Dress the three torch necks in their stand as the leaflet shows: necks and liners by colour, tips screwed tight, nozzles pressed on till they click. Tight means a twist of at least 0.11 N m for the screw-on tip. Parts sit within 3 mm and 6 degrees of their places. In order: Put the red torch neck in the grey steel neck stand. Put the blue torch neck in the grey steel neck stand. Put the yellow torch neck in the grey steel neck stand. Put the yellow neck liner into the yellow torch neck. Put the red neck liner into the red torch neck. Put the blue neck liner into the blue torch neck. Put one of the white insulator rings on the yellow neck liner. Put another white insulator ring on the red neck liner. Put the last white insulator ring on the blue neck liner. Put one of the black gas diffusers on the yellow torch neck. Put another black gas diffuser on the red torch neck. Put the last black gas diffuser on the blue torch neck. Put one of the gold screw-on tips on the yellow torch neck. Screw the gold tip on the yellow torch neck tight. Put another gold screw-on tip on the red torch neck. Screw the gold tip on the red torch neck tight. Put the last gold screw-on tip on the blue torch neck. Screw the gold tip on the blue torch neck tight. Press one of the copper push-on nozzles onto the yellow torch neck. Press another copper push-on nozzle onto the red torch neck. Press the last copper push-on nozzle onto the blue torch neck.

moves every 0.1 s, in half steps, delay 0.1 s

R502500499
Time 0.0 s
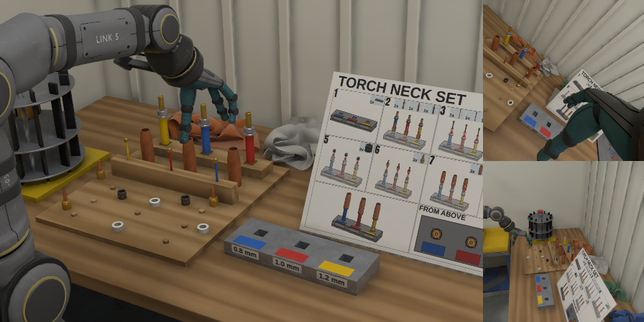C526 R483624543500600500564500577081t513490603i518589604m503589605e427571455

B500500506
B500500521
B500500539
B500500551
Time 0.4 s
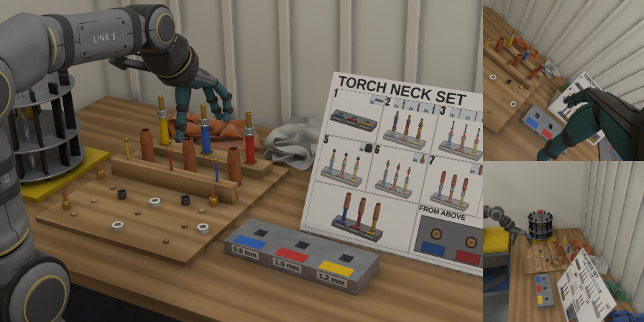C526 R478624546500600500560500580081t513490603i518589604m503589605e426571456

B500500552
B500500542
B500500523
B505504508
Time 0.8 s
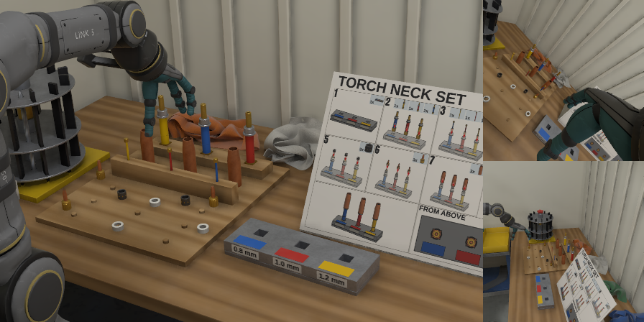C526 R466624552500600500550500586081t513490603i518589604m503589605e425571456

R502500501 B514512500
B526523500
B536532500
B543538500
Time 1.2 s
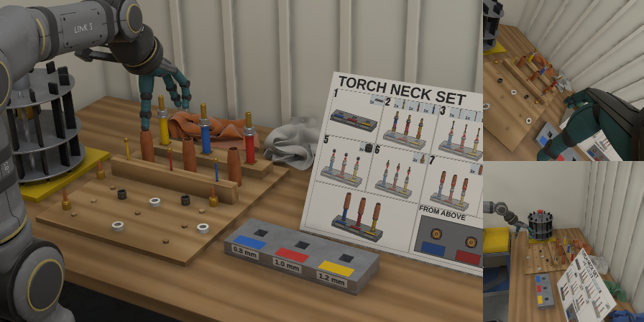C526 R464624561500600500550500587081t513490603i518589604m503589605e424571463

B546541500
B545540500
B540536500
B532528500
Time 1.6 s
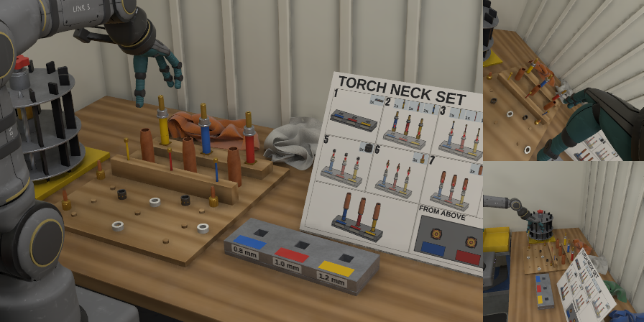C526 R459624588500600500550500587081t513490603i518589604m503589605e418571491

B521519501
hold
hold
hold
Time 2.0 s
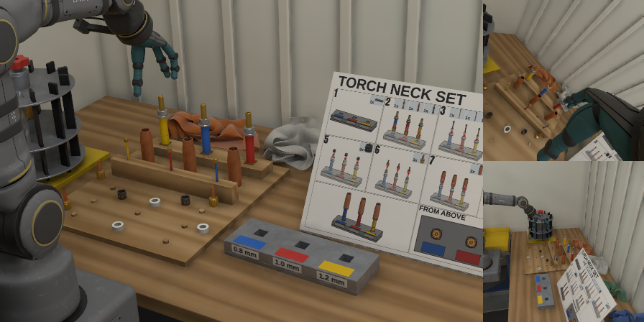C526 R457624595500600500550500587081t513490603i518589604m503589605e416571498

hold
hold
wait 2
R502498499
R502488499e500488500
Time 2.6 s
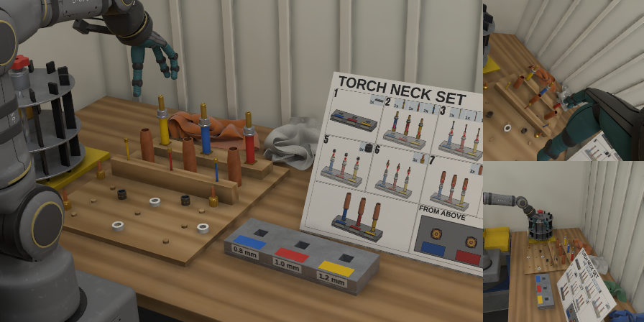C526 R457624594500600500550500587081t513490603i518589604m503589605e416571498

R502472499e500472500
R502458501e500458500
R502454501e500454500
R502466501e500464500
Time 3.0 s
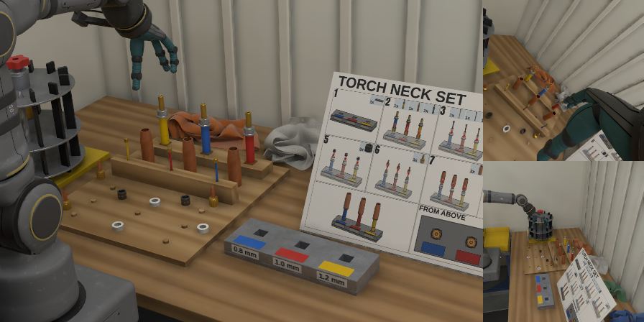C526 R457619594500600500550500587081t513490603i518589604m503589605e416567498

hold
hold
hold
hold
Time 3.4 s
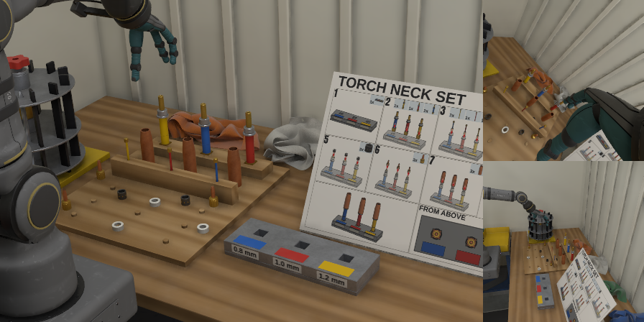C526 R457617594500600500550500587081t513490603i518589604m503589605e416564498

R517506516t500503501i500497501m500497500
R535516536t500508501i500491501m500491500
R558536561t500512501i500489501m500488500
R575554577t500512500i500488500m500488500
R586570586t500511500i500490500m500488500
